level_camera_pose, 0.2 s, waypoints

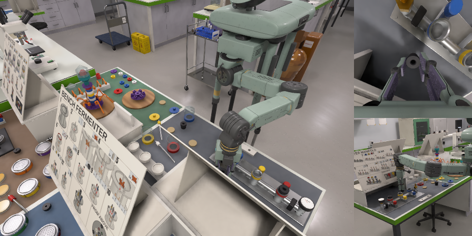R 169 663 435, 0 100 0, 98 0 -18, 31. Base. Camera 729, -1 66 75, 100 2 0
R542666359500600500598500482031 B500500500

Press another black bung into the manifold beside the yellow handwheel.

R546658358500600500598500480021
